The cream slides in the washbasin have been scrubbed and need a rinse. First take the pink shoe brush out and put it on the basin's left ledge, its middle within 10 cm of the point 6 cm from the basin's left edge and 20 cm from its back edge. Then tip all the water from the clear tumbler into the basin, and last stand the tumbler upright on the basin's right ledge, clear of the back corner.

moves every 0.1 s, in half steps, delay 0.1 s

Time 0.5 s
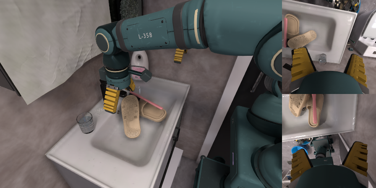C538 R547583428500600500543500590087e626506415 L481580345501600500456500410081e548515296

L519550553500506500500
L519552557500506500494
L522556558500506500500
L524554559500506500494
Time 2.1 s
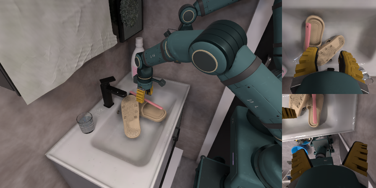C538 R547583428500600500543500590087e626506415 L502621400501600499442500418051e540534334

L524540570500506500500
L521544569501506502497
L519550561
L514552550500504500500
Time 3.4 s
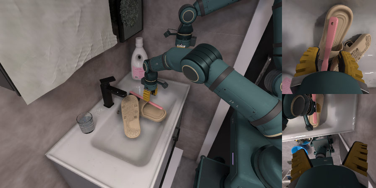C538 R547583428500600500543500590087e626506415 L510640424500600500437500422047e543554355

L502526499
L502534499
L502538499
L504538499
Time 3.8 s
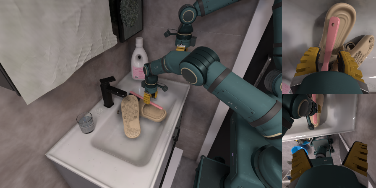C538 R547583428500600500543500590087e626506415 L510647424500600500437500422045e542557356

L504534499500500500497
L502530499
L500516500
L500506500
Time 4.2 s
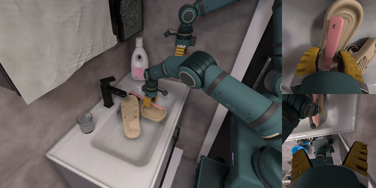C538 R547583428500600500543500590087e626506415 L510653423500600500437500422043e542561358

hold
L500500500500500500467
hold
hold
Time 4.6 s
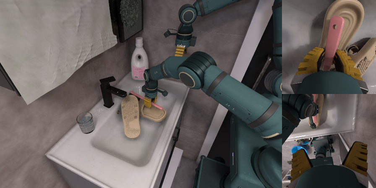C538 R547583428500600500543500590087e626506415 L511654423501600500437500422021e542562358

hold
hold
hold
hold
hold
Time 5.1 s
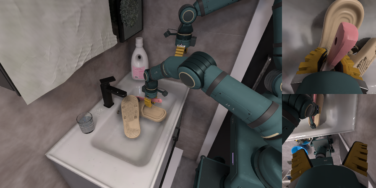C538 R547583428500600500543500590087e626506415 L510654423500600500437500422012e542562358

L500500500500500500518
hold
hold
hold
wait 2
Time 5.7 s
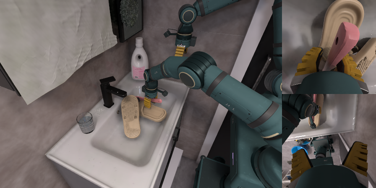C538 R547583428500600500543500590087e626506415 L510654423500600500437500422032e542562358

hold
L499498503497500497500
L497494503493502492500
L493492505491502488500
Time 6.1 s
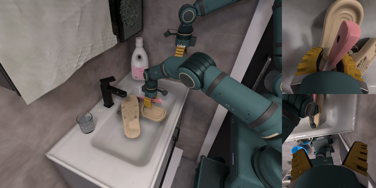C538 R547583428500600500543500590087e626506415 L510653424502600498437500422032e542562358

L491490505491502486500
L489490506488502485500
L490488508486502484500
L490488508486502484500
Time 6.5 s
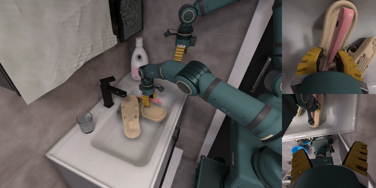C538 R547583428500600500543500590087e626506415 L508651425512599490436500423032e541571360

L491488505489502487500
L495492504492502490500
L501496502495502493500
hold
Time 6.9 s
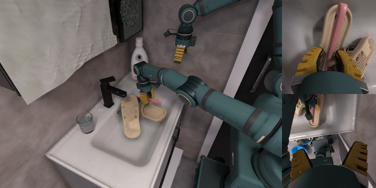C538 R547583428500600500543500590087e626506415 L507649426521596483435501424032e546589366

hold
L499500498
hold
hold
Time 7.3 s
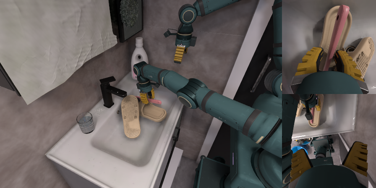C538 R547583428500600500543500590087e626506415 L507649426522596482434501425032e547592367

hold
hold
L499502498
L498506494500500500468
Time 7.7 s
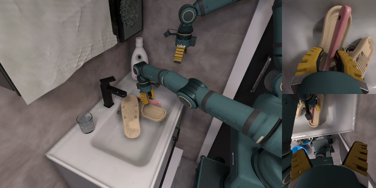C538 R547583428500600500543500590087e626506415 L507649426522596482434501425032e547592367

hold
hold
hold
hold
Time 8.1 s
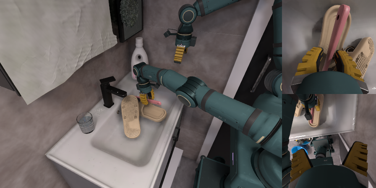C538 R547583428500600500543500590087e626506415 L507649425522596482434501425030e545590366

hold
hold
L501502497
hold
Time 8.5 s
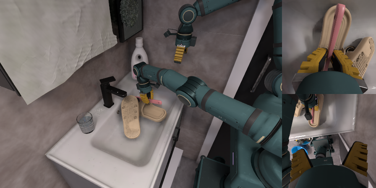C538 R547583428500600500543500590087e626506415 L507649425521596482434501425007e545589366

hold
hold
L503500501501502502500
L504496505501506504500
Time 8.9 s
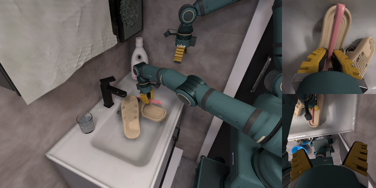C538 R547583428500600500543500590087e626506415 L507649425521596482434501425007e545588366

L507490508504510505500
L509486507507512508500
L508478504510510511500
L508474499513506512500
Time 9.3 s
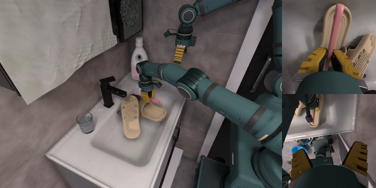C538 R547583428500600500543500590087e626506415 L508647426515598485429500430007e544580365

L508472497514502514500
L506472493514500514500
L504472488513498512500
L499474481512494510500e493442464
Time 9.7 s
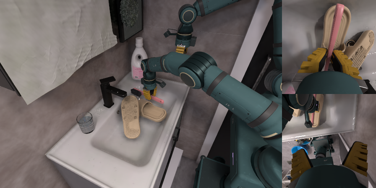C538 R547583428500600499543500590087e626506415 L510641425505600494428500431007e543562359

L496478478509494507500
L492484479507496506500
L494488483504496505500
L497494486503498503500
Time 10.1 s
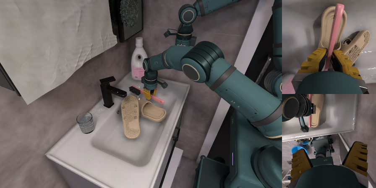C538 R547583428500600500543500590087e626507414 L509637421499600501430501428007e542552352

L497496492
L499498498501500502500
L500500500
hold
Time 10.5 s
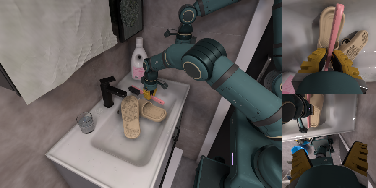C538 R547583428500600500543500590087e626507414 L509637420498600502431500428007e542549350

L499500498
L497500486500498500500
L494502472500496500500
L490502455501494502500
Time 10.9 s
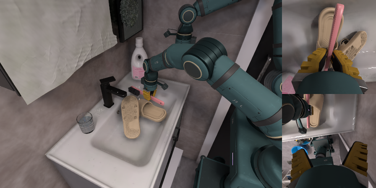C538 R547583428500600500543500590087e626507414 L508637418498600502432500427007e541548350

L487502441501494502500
L483502432503494501500
L479502427503492501500
L477502425500492500500
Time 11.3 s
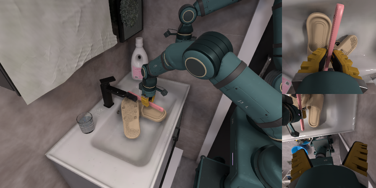C538 R547583428500600499543500590087e626507414 L505637405497600503435500424007e540542342

L474500429500492500500
L472502429501492502500
L467502429500492500500
L468502431500492500500
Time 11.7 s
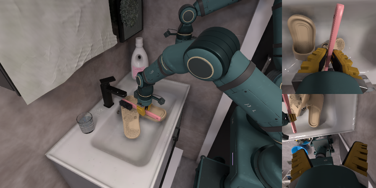C538 R547583428500600499543500590087e626507414 L499638389496600504440500420007e537537332

L469502433500494500500
L469502433500494500500
L469502435500494500500
L468502431500492500500
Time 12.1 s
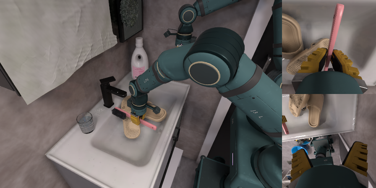C538 R547583428500600500543500590087e626507414 L492638374496600504444501417007e534535323

L468502431500492500500
L467504429500494500500
L465504430500494500500e485500454
L464504432500494500500
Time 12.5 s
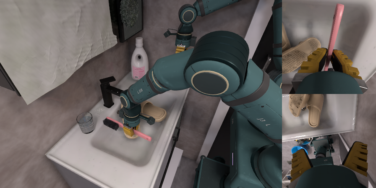C538 R547583428500600499543500590087e626507414 L484639359496600504448501414007e532534314

L463504435500494500500
L460504438498494501500
L455504442498494501500
L453506443500494500500
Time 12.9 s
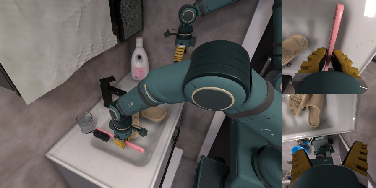C538 R547583428500600500543500590087e625506415 L476640345496600503452500412007e529535306

L453508447501494502500
L447512449501494502500
L445516454500496500500
L443518466
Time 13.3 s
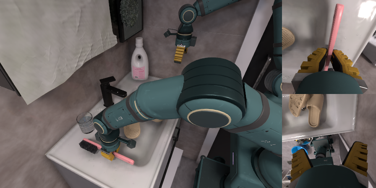C538 R547583428500600500543500590087e626506415 L465642334496600503456501410007e525540300

L446520480501498502500
L453516490
L465512492
L479512495
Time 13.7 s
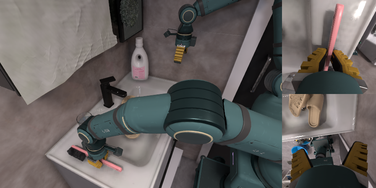C538 R547583428500600500543500590087e626506415 L454646330495600503457501410007e520549299

L489514500
L494510502
L499508503
hold
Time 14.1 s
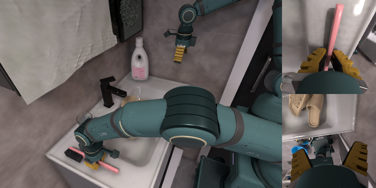C538 R547583428500600500543500590087e626506415 L451648330494600503457501410007e519552299

L502506499
hold
hold
L500506500
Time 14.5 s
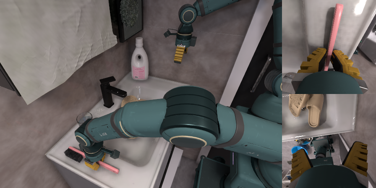C538 R547583428500600500543500590087e626506415 L451648330494600504457501410007e519553299

L500508500499500496526
hold
L500508500
hold
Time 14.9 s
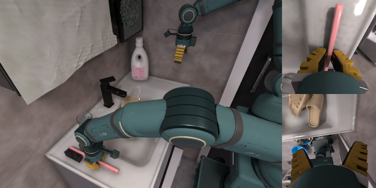C538 R547583428500600500543500590087e625506415 L451649330495600503457501410024e518553299

hold
hold
hold
hold
L503488501
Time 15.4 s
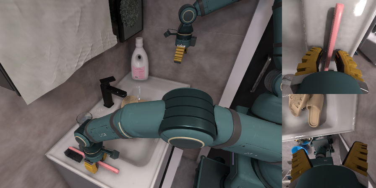C538 R547583428500600500543500590087e626506415 L451649329495600503457500410034e518554300

L503474501500500500503
L500460500503494503500
L501454502506486504500
L501456504507476508500
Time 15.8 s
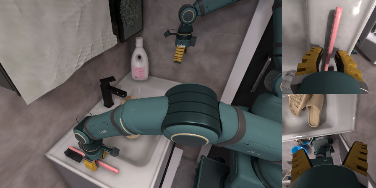C538 R547583428500600500543500590087e626506415 L451644330494600504459501409033e520550299

L501464508509470512500
L504472511510468511500
L504476511514466510500
L504482511515466512500
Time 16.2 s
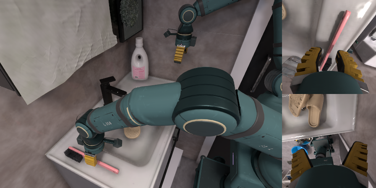C538 R547583428500600500543500590087e625506415 L452636331486599508478505403038e524542298

L503486514515466512500
L504488516516468509505
L504488516518470508504
L504490516520468508500
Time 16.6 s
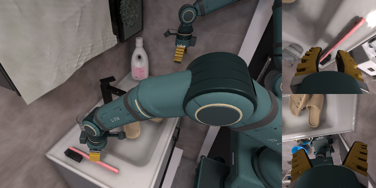C538 R547583428500600500543500590087e625506415 L453633334476596515502516401038e527536299

L504492516519468506500
L502494516519470506500
L501496519521470505500
L501498519523470504500
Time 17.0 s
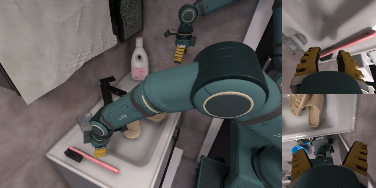C538 R547583428500600500543500590087e625506415 L454631338467592522524530408044e530533300

L503500518523472504503
L503500518525472504500
L501500519525472504504
L499502520524472502500
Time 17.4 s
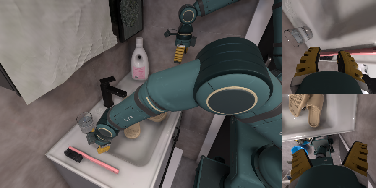C538 R547583428500600500543500590087e626506415 L454631342459586529542547422045e531532300

L497502520526472501500
L497502520525474499500
L498502522525474499503
L497500520525474499500
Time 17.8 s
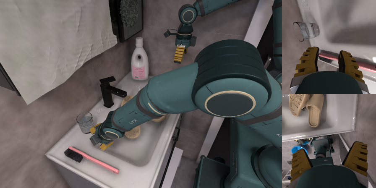C538 R547583428500600500543500590087e626506415 L454631347452580536556560443049e530533299

L497502520525474499500
L496502518527474498500
L495502517527476498506
L493502515529474498500
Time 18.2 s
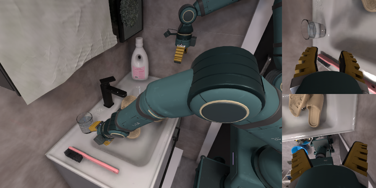C538 R547583428500600500543500590087e626506415 L453632351445573540566568467054e528535298

L494502517529476498504
L494502517529478498500e486522480
L493502515529478498503
L493504515531478497500
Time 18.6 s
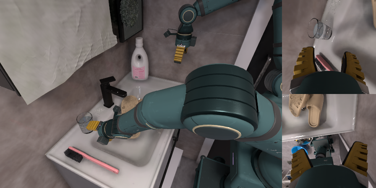C538 R547583428500600500543500590087e626506415 L452632355439565544571570495065e525539293

L494508513531478497503
L494508513531480497500
L494508513533482496503
L493508511532482494500
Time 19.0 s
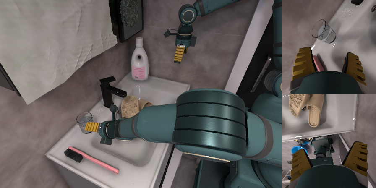C538 R547583428500600500543500590087e625506415 L450633358433557548572566523072e522546288

L492508512532482494504
L492506512533484496500
L492508512535484496503
L489508510534484494500
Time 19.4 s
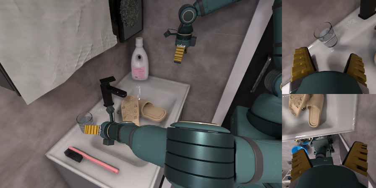C538 R547583428500600499543500590087e626506415 L449635361428547551570554547080e518557281

L489506510534486494503
L489506510534486494500
L489506510534486494500
L489504510537488495500
